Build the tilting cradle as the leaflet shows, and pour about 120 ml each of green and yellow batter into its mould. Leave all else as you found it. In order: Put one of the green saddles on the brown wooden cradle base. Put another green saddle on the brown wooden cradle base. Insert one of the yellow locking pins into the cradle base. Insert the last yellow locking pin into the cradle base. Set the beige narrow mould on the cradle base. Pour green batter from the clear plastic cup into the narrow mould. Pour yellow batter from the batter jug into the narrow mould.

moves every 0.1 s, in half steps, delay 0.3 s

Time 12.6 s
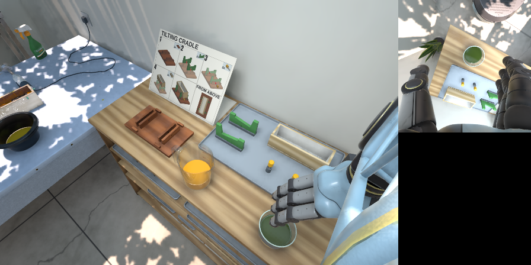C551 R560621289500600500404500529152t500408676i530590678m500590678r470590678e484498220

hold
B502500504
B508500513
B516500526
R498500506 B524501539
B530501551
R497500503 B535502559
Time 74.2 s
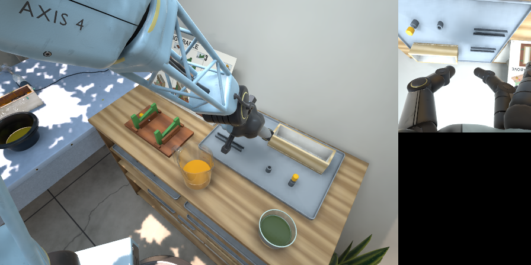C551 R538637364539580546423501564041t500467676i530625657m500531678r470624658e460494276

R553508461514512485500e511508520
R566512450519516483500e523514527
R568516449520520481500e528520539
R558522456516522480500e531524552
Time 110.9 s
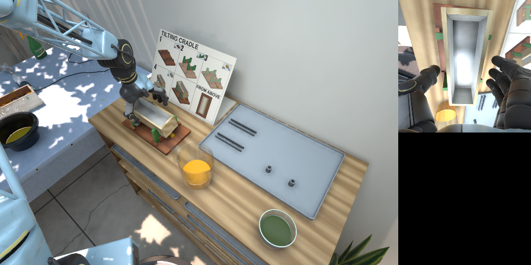C551 R443652408512598514563481576117t500429676i530569678m500569678r470569679e411507313

R498490499
hold
hold
hold
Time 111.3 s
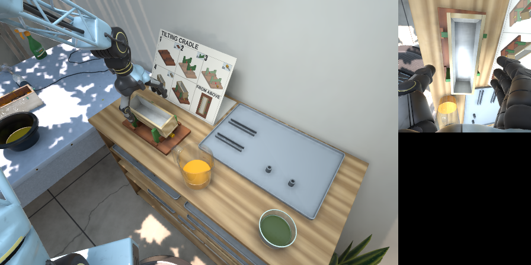C551 R443645407512598514563481576134t500421676i530578678m500577678r470577679e412505310

R512494495499500502500
R526486489498500506500
R548476478495500511500
R565468468494500515500
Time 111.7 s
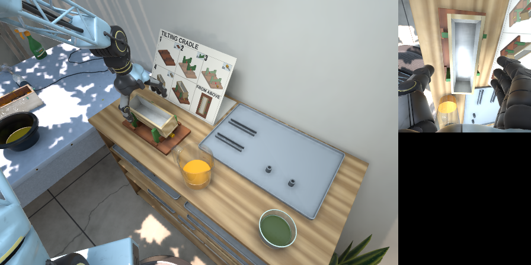C551 R443645406512598514563482576135t500419676i530578678m500577678r470577679e412504309

R577462463493500517500
R580462458493498519500
R581470454495498517500
R581476448498500516500
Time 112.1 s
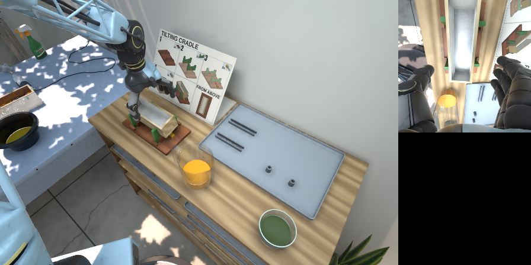C551 R456638400503599510564491576135t500419676i530578678m500578678r470577679e423501305

R577484441501500513500
R572492437503500511500
R570498435506500510500
R573500433507500510500
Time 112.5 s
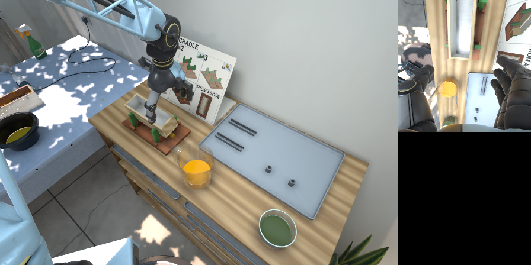C551 R472633389491599509564499577135t500419676i530578678m500578678r470577679e434498299

R573500431507500510500
R573500431506502510500
R573502431506502508500
R573504431508500508500
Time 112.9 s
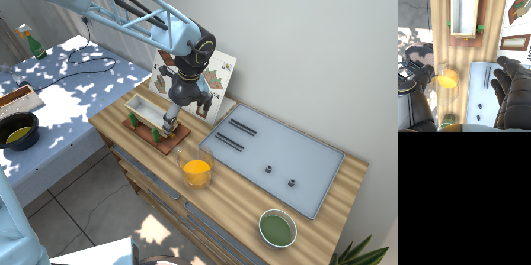C551 R487633374483598514563500577135t500419676i530578678m500578678r470577679e442496292

R573500431507500510500
R573500433506500510500
R571500433506500510500
R571500431508500508500
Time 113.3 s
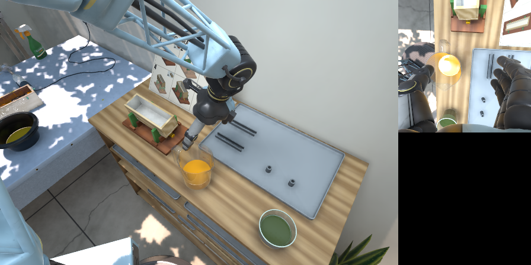C551 R503633360477595520564500577135t500419676i530578678m500578678r470577679e449495288

R572502429508500508500
R570504428506500510500
R566506427506500510500
R563510424504500507500e547516511
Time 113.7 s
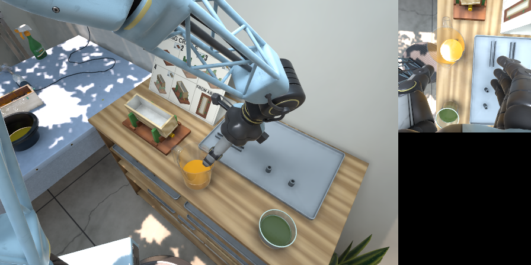C551 R518633344470592525564499577135t500419676i530578678m500578678r470577679e457497288

R560512421505500505500e549518512
R558514425505500505500
R559514423504502507500
R558514421504502507500
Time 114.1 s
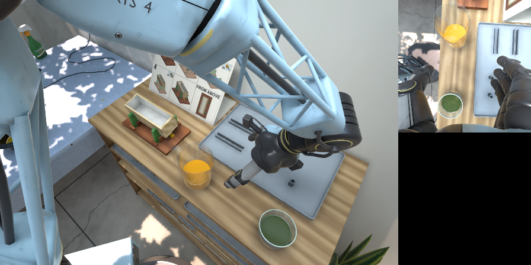C551 R531635328465589529563500577135t500419676i530578678m500578678r470577679e468500289

R556516420504500507500
R556518420504500507500
R554520426505500505500
R551526431505500505500
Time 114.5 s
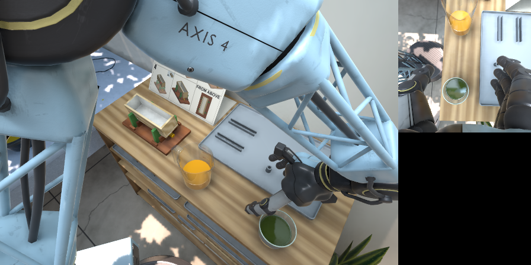C551 R544638311460586533564500577135t500419676i530578678m500578678r470577679e481505289

R539540444503500505500
R530554459503500503500
R517568476
R508572486e546542515
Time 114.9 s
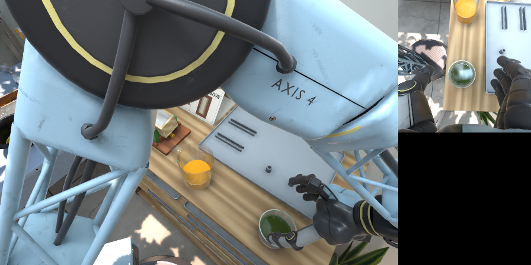C551 R554644297456582536564500577135t500419676i530578678m500578678r470577679e496513288

R502560492
R501538496
R501516498
hold
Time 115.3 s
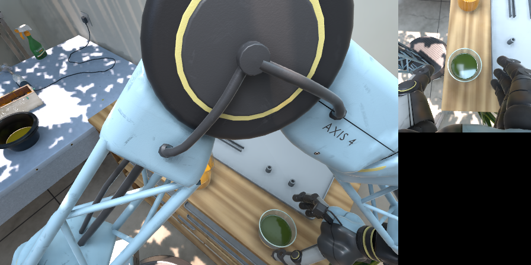C551 R557658293455582537564500577135t500419676i530578678m500578678r470577679e507522290

hold
hold
R498506501t500503500i500499500m500499500
R495514503t500506500i500496500m500496500r500496500
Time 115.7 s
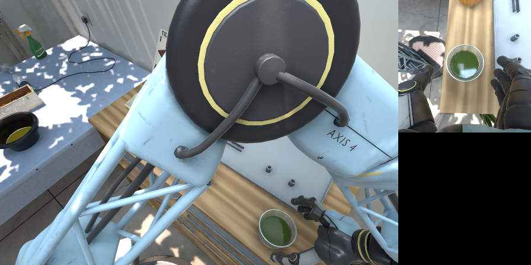C551 R557660293456582537564500577135t500419676i530578678m500578678r470577679e508522290

R490524506
R487532509i500496500m500496500
R486538513t500500501i500499500m500499500r500501500
R486542513t500504501i500497500m500497500r500498500
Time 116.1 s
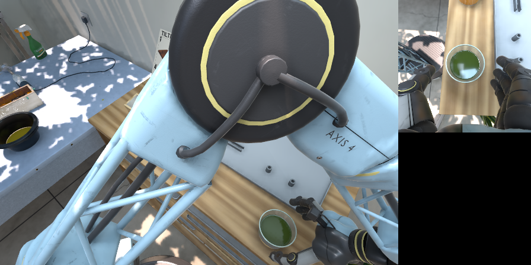C551 R556663293456582537564500577127t500424676i530575678m500575678r470574679e508523291

R486540513t500500499
R489536511t500503499i500495500m500495500r500496500
R490526507t500502499i500495500m500495500r500496500
R492518506t500503500r500496500
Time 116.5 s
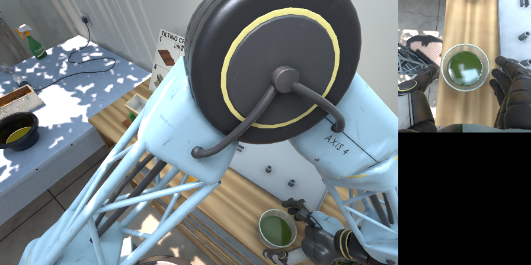C551 R553672296456582537564500577122t500426677i530572678m500572678r470573678e511527293

Rt500503500r500496500
Rt500503500
Ri500497500m500498500r500499500
Rt500499500i500499500m500499500
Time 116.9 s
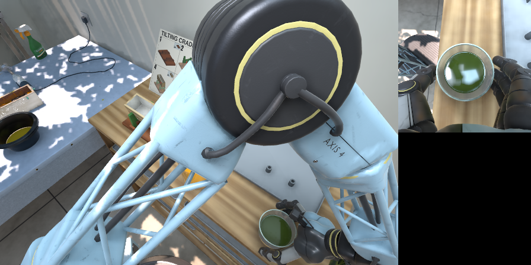C551 R551676297456582537564500577115t500429676i530567678m500567678r470568678e513529294

R500500500t500502500i500496500m500496500r500496500
Rt500506500i500493500m500493500r500493500
Rt500510500i500490500m500490500r500490500
Rt500511500i500489500m500489500r500489500
Rt500509500i500489500m500488500r500489500
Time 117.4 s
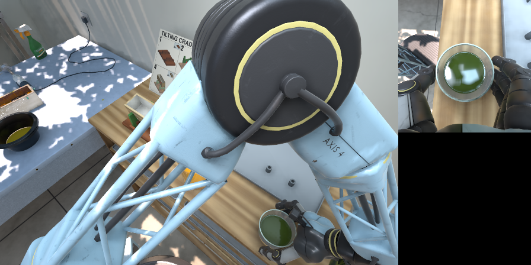C551 R551676297456582537564500577109t500431676i530563678m500563678r470564678e513529294

Rt500507500i500489500m500495500r500489500
Rt500494500i500488500m500502500r500488500
Ri500501500r500488500
Ri500502500r500488500
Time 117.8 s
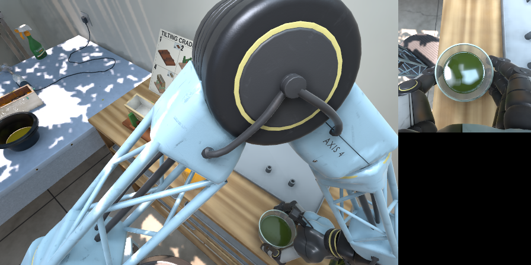C551 R551676297456582537564500577091t500440676i530551678m500554678r470551678e513529294

Rt500505500i500499500m500499500r500500499
Rt500514500i500494499m500495500r500500499
Rt500520499i500491499m500492500r500497499
Rt500519499i500491499m500491500r500492499
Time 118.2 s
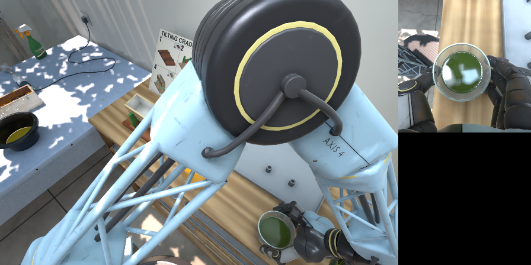C551 R551676297456582537564500577098t500435676i530550678m500556678r470542679e513529294

Ri500490499r500490498
Rt500517499i500488499m500491499r500488498
hold
Rr500489499
Rt500515500i500491499m500494500r500490499
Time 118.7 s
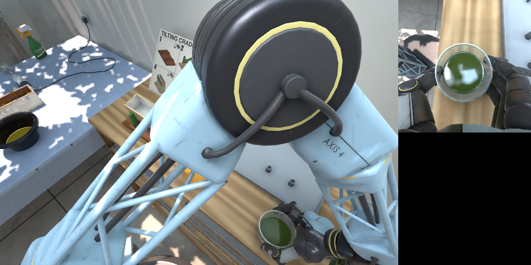C551 R551676297456582537564500577085t500442676i530547678m500551678r470544678e513529294

Rt500513500i500492499m500496500r500491499
Rt500511500i500493499r500492499
R500496500t500510500m500497500r500493499
R499490502i500494499
R499482502t500509500
R501476504m500497500r500494500
R501472504i500494500
R500474506499500502500t500509500
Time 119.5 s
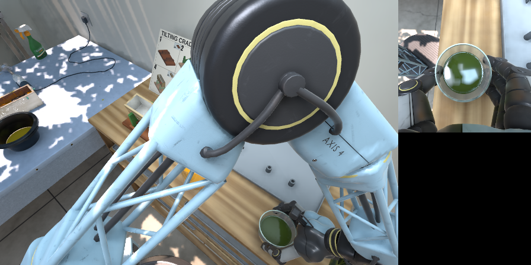C551 R551674298456582537564500577086t500442676i530547678m500551678r470544678e512528294

R501480504t500508500m500497500
R501488502
R499492502
hold
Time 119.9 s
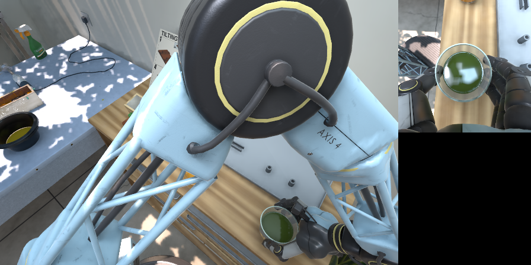C551 R552669299456582536564500577087t500442676i530547678m500552678r470544678e509525293

hold
R501500498
hold
hold
R498490506e492498508
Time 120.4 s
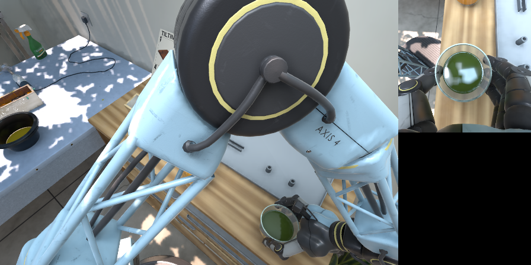C551 R552668299456582536564500577087t500441676i530547678m500552678r470544678e509525293

R498480514
R497466526
R496452536
R496444545
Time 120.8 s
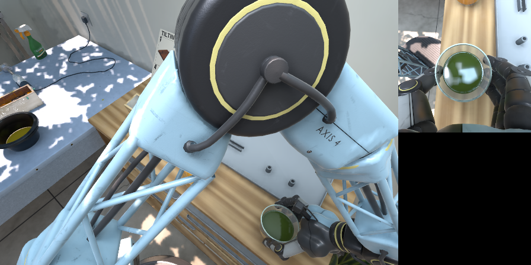C551 R552667300456582537564500577087t500441676i530547678m500552678r470544678e507524294

R495444546
R493446548
R489446547
R485450548
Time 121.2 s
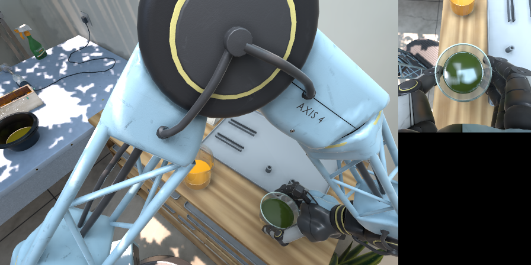C551 R551657308456582536564500577087t500441676i530547678m500552678r470544678e499518295

R480456548
R475464551
R470468554
R464474554501500498500
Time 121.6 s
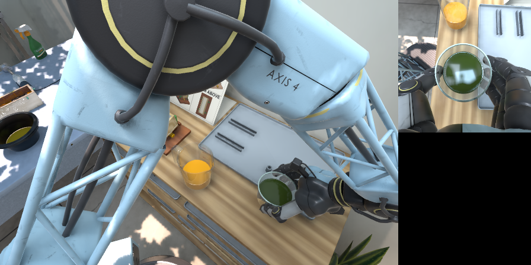C551 R548647318456582536564500577087t500441676i530547678m500552678r470544678e491513295

R460478555
R455482556
R457484558502500501500e464486509
R455484558
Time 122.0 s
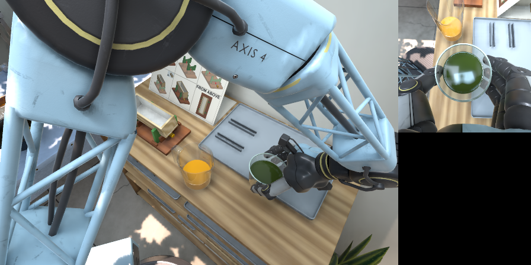C551 R542641330456582536564500577087t500441676i530547678m500552678r470544678e482509296

R455484558
R455484556
R455484556
R453484555501500498500
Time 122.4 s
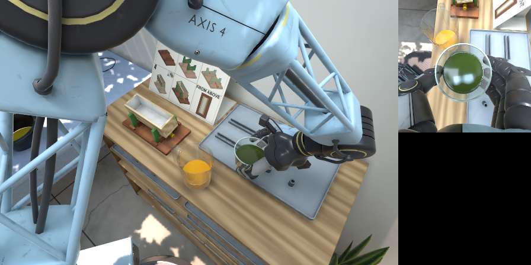C551 R532637343456582537564500577087t500441676i530547678m500552678r470544678e475506297

R451484555
R450486552
R452490553
R449492550
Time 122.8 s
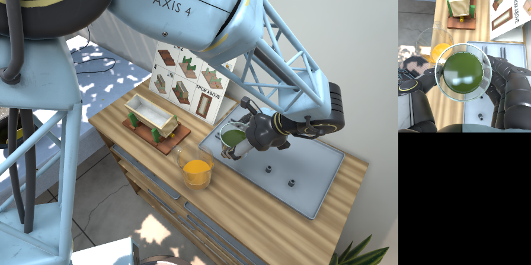C551 R522634355457583537564499577087t500441676i530547678m500552678r470544678e468503297

R443494546
R440496543
R437498540
R435498538
